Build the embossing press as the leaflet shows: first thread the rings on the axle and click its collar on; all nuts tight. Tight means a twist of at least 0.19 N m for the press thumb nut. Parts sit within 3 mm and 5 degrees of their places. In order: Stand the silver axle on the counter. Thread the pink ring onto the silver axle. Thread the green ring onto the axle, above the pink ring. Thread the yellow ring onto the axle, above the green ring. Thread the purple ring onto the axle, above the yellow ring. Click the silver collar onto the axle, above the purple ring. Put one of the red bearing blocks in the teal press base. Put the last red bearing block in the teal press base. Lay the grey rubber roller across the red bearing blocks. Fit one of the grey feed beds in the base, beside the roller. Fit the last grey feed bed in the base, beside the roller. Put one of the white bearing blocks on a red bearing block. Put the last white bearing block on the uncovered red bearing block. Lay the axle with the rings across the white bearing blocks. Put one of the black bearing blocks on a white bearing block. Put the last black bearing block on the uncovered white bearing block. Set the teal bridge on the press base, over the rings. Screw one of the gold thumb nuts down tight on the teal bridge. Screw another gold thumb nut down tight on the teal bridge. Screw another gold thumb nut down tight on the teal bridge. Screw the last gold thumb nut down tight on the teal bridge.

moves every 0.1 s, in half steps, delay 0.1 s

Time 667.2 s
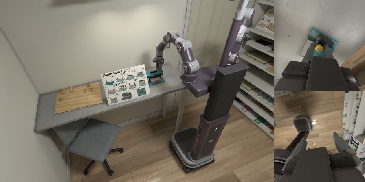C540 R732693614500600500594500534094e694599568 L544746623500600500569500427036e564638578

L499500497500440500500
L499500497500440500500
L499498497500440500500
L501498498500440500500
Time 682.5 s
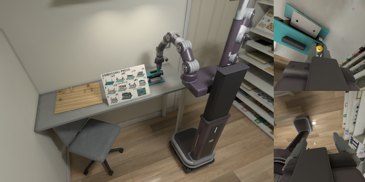C540 R732693614501600500594500534094e694599568 L544746623500600500586500552023e564639578

L501498498500578500500
L501498498500576500500
L501498498500576500500
L501498498500578500500
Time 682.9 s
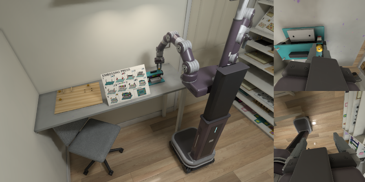C540 R732693613500600500594500534094e694599568 L544746623500600500600500495023e564639578

L501498498500578500500
L501498498500578500500
L501498498500578500500
L501498498501578498500
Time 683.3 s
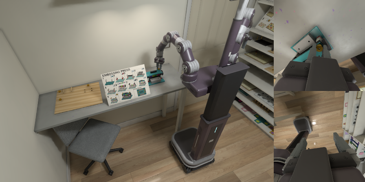C540 R732693613501600500594500534094e694599568 L544746623500600500579500439023e564639579

L501498498501578498500
L501498498502578501500
L501498498502578501500
L501500498500576500500
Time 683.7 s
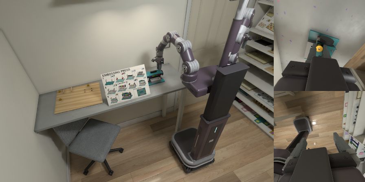C540 R732693614501600500594500534094e694599568 L544746623501600500531500405023e564639578

L501500498500578500500
L499498497502578501500
L499498496502578501500
L499498496500578500500
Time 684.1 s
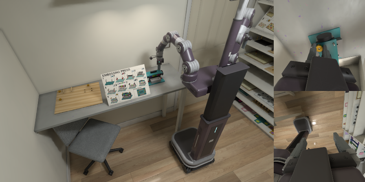C540 R732693614500600500594500534094e694599568 L544746623500600500472500404023e564639578

L499498497500560500500
L499498497500528500500
hold
hold
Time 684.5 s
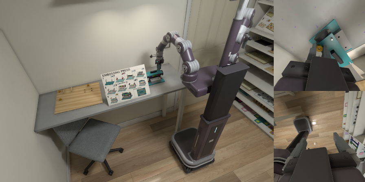C540 R732693613500600500594500534094e694599568 L544746623500600500447500415023e564639578

L499498497500500500513
hold
hold
hold
hold
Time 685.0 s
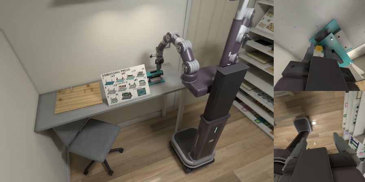C540 R732693614500600500594500534094e694599568 L544746623500600500447500415036e564639578

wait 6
L501498498500486500500
L501498498500462500500
L501500498500444500500
L501500498500440500500
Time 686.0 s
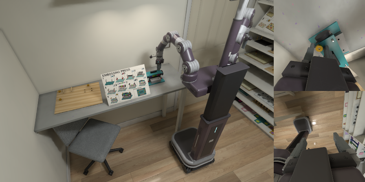C540 R732693614500600500594500534094e694599568 L544746623501600500470500405036e564639579

L499498497500440500500
L499498497500440500500
L499498497500440500500
L501498498500440500500
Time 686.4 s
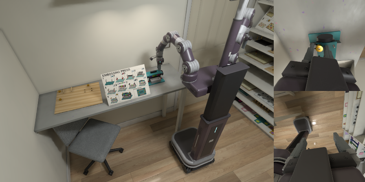C540 R732693614500600500594500534094e694599568 L544746623501600500516500401036e564639579

L501498498500440500500
L501498496500440500500
L499498496500440500500
L499498497500440500500
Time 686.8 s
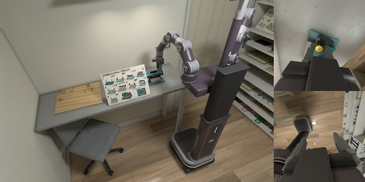C540 R732693614500600500594500534094e694599568 L544746623500600500559500419036e564639578

L499500497500440500500
L499500497500440500500
L501498498500440500500
L501498498500442500500
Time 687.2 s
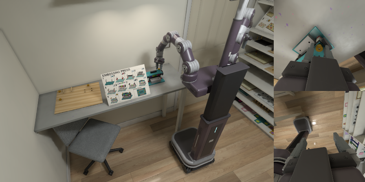C540 R732693614500600500594500534094e694599568 L544746623500600500589500454036e564639578

L499498497501440498500
L499498497501440498500
L499498497500440500500
L501498498500440500500
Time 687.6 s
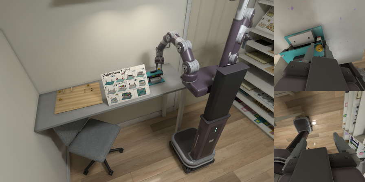C540 R732693614500600500594500534094e694599568 L544746623500600500600500499036e564639578

L501498496500440500500
L501500496500440500500
L499500497500440500500
L498498499500440500500
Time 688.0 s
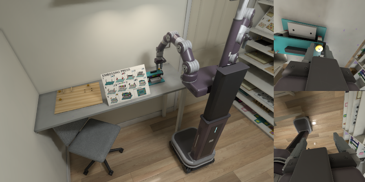C540 R732693614500600500594500534094e694599568 L544746623500600500590500544036e564639578

L498498499500440500500
L501498498500440500500
L501498496500440500500
L501498496501454498500
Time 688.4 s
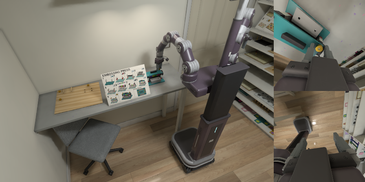C540 R732693614500600500594500534094e694599568 L544746623500600500560500580036e564639578

L499498497501480498500
L498498499500496500500
hold
hold
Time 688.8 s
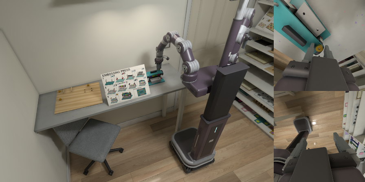C540 R732693614500600500594500534094e694599568 L544746623500600500553500585036e564639578

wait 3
L499498496500500500497
hold
hold
L501500498
hold
hold
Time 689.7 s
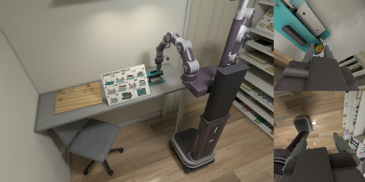C540 R732693614500600500594500534094e694599568 L544746623500600500553500585033e564639579

L499498497502500501497
hold
L499498497500500500497
hold
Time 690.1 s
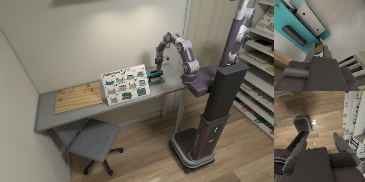C540 R732693613500600500594500534094e694599568 L544746623500600500553500585027e564639578

L501498498500500500497
hold
L501498498500500500497
hold
L499500497500500500497
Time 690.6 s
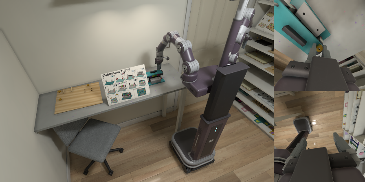C540 R732693613500600500594500534094e694599568 L544746623500600500553500585023e564639578

hold
L499500497500500500497
hold
L501498498500500500497
hold
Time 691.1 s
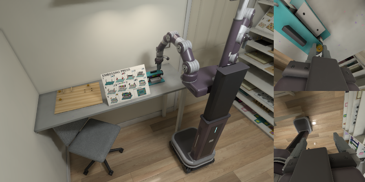C540 R732693614500600500594500534094e694599568 L544746623500600500553500585023e564639578

hold
hold
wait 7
L499498497500518500500
L499498497500550500500
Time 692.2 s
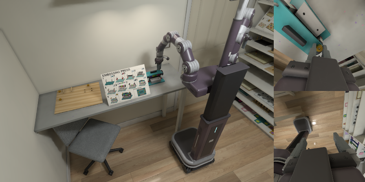C540 R732693614500600500594500534094e694599568 L544746623500600500558500582023e564639578

L501498498500570500500
L501498498500576500500
L501498498500578500500
L501498498500578500500
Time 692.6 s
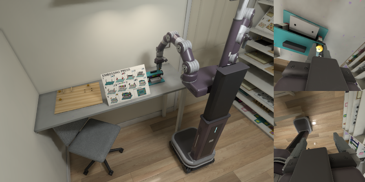C540 R732693614501600500594500534094e694599568 L544746623500600500592500538023e564639578

L499498497500578500500
L499500497500578500500
L499500497501578498500
L501498498501578498500
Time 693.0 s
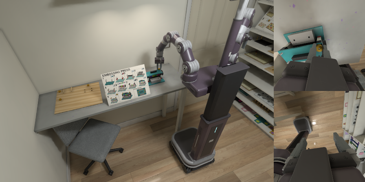C540 R732693613500600500594500534094e694599568 L544746623501600500598499479023e564639578

L501498498502578501500
L501498498502578501500
L501498498500578500500
L499498497500576500500
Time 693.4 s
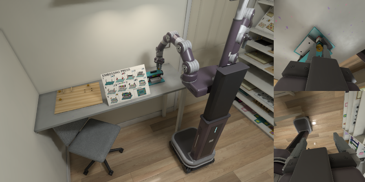C540 R732693614501600500594500534094e694599568 L544746623501600500569499428023e564639578

L499498497502576501500
L499498497502578501500
L501498498500578500500
L501498498500578500500
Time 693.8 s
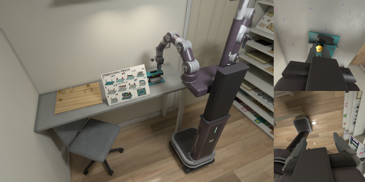C540 R732693614500600500594500534094e694599568 L544746623501600500516500401023e564639578

L501498498502578501500
L499498497502578501500
L499500497500576500500
L499500497500560500500
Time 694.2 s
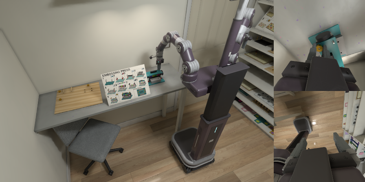C540 R732693614500600500594500534094e694599568 L544746623501600500458500409023e564639578

L501498498500528500500
hold
hold
hold
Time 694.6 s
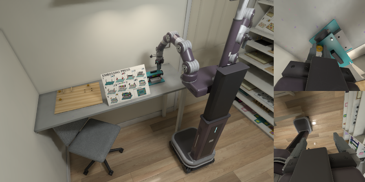C540 R732693614501600500594500534094e694599568 L544746623501600500447500415023e564639579

L501498498500500500513
hold
hold
hold
hold
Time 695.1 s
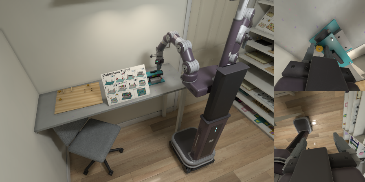C540 R732693614500600500594500534094e694599568 L544746623501600500447500415036e564639579

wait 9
L499498497500486500500
L499498497500462500500
L499498497500446500500
L499498497500440500500
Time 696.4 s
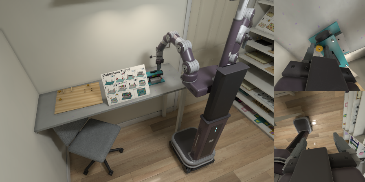C540 R732693614500600500594500534094e694599568 L544746623501600500469500405036e564639579

L501498498500438500500
L501500496500440500500
L499500496500440500500
L499498497500440500500
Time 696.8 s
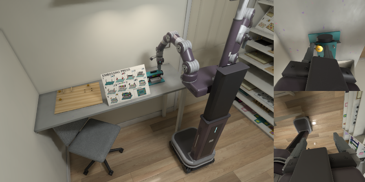C540 R732693614500600500594500534094e694599568 L544746623501600500516500401036e564639578

L498498499500440500500
L501498498500440500500
L501498498500440500500
L499498497500440500500
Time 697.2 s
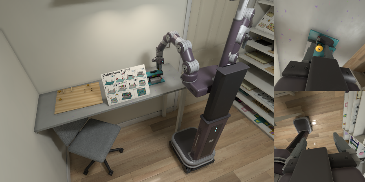C540 R732693614500600500594500534094e694599568 L544746623501600500559500419036e564639578

L499498497500440500500
L501498496500440500500
L501500496500442500500
L501500498500440500500
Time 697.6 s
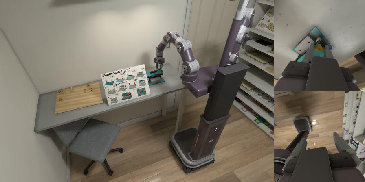C540 R732693614500600500594500534094e694599568 L544746623500600500589500454036e564639578

L499498497501440498500
L498498499501440498500
L499498497500440500500
L501498498500440500500
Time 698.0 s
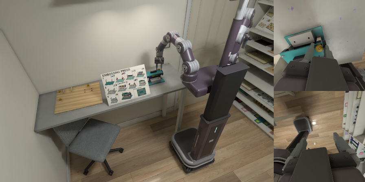C540 R732693614500600500594500534094e694599568 L544746623500600501600500499036e564639578

L501498498500440500500
L499500497500440500500
L499500497500440500500
L499498497500440500500
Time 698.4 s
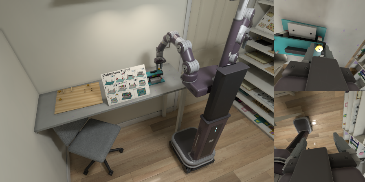C540 R732693614500600500594500534094e694599568 L544746623500600501590500544036e564639578

L501498498500440500500
L501498498500440500500
L501498496501440498500
L499498497501454498500
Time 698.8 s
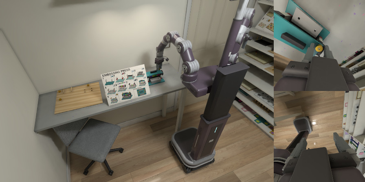C540 R732693614500600500594500534094e694599568 L544746623500600501561499579036e564639578

L499498497500478500500
hold
hold
hold
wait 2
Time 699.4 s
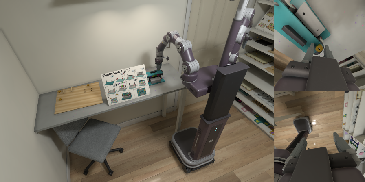C540 R732693614500600500594500534094e694599568 L544746623500600500553500585036e564639578

hold
L499498497500500500497
hold
L499500497500500500497
hold
L501498498500500500497
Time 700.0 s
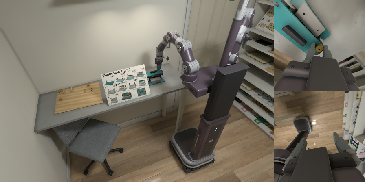C540 R732693614500600500594500534094e694599568 L544746623500600500553500585030e564639578

hold
L499498497502500501497
L499498497
L501498498500500500497
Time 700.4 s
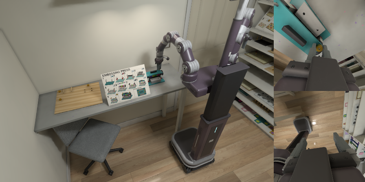C540 R732693614500600500594500534094e694599568 L544746623500600501553499585024e564638578

hold
L501498498500500500497
hold
L501498498500500500497
hold
L501498498500500500497
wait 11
L501498498500518500500
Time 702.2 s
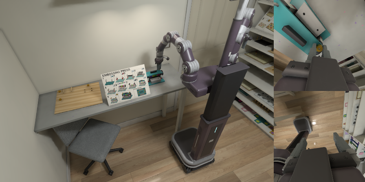C540 R732693613501600500594500534094e694599568 L544746623500600501553500585023e564639578

L501498498500550500500
L501500498500572500500
L501500498500578500500
L501498498500578500500
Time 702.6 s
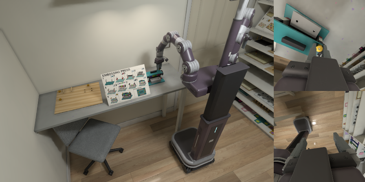C540 R732693613500600500594500534094e694599568 L544746623500600501586500551023e564639578

L499498497500578500500
L499498497500578500500
L499498497500578500500
L499498497500578500500
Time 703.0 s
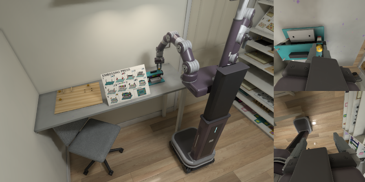C540 R732693614500600500594500534094e694599568 L544746623500600500600500494023e564639578

L499498497500576500500
L499498496500578500500
L499498496500578500500
L499498496500578500500
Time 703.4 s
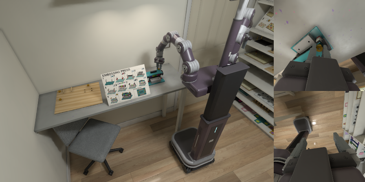C540 R732693614500600500594500534094e694599568 L544746623501600500579500439023e564639578

L499498496500578500500
L499498497500576500500
L499498497500578500500
L499498497500578500500
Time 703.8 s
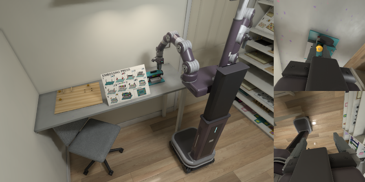C540 R732693613500600500594500534094e694599568 L544746623501600500531499405023e564639579

L499498497502578501500
L499498497503566499500
L501498498500546500500
L501498496500532500500
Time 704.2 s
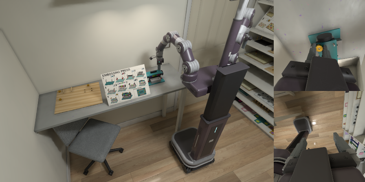C540 R732693614500600500594500534094e694599568 L544746623501600500484500401024e564639578

L501498496500528500506
L499498496500528500500
L499500497500526500500
L499500497500526500500
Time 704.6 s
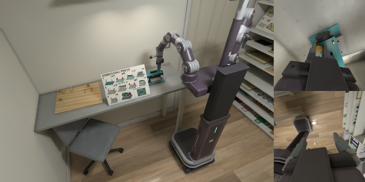C540 R732693614500600500594500534094e694599568 L544746623501600500464500407024e564639578

L501498498500526500500
L501498496500526500500
L499498497500520500500
hold
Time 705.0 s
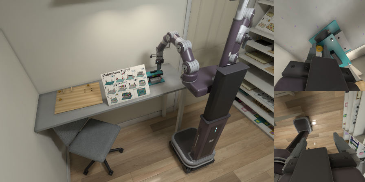C540 R732693614500600500594500534094e694599568 L544746623500600499448500415024e564639579

hold
L499498497502500501515
L499498497502500501512
hold
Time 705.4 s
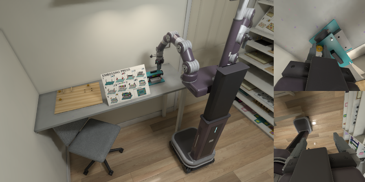C540 R732693614500600500594500534094e694599568 L544746623500600500447500415036e564639578

hold
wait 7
L501500498500500500497
hold
L501498498500500500497
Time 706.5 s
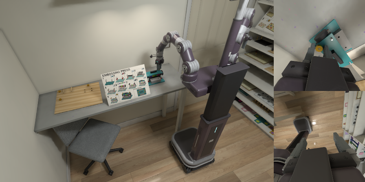C540 R732693614500600500594500534094e694599568 L544746623500600500447500415033e564639579

hold
L499498497501500498497
hold
L499498497500500500497
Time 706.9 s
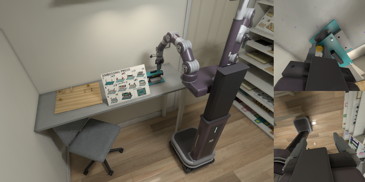C540 R732693614500600500594500534094e694599568 L544746623501600500447500415027e564639578

hold
L501498498500500500497
hold
L501498498500500500497
L499498497500500500497
L499498497500500500497
hold
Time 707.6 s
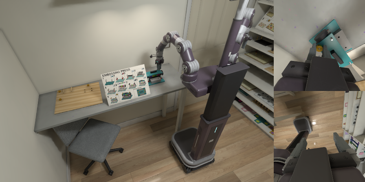C540 R732693614500600500594500534094e694599568 L544746623501600500447500415024e564639579

L501498498500500500497
hold
hold
hold
hold
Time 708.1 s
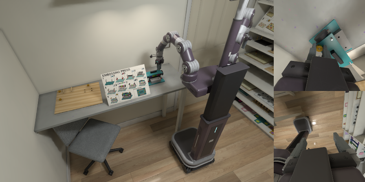C540 R732693613500600500594500534094e694599568 L544746623501600499447500415024e564639579

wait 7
L501498498500500500514
hold
hold
hold
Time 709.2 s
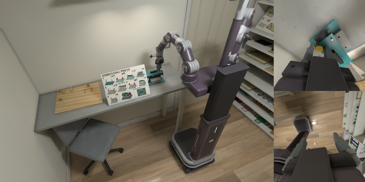C540 R732693614500600500594500534094e694599568 L544746623501600499447500415038e564639579

hold
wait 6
L499498497500486500500
L499498497500462500500
L499498497500444500500
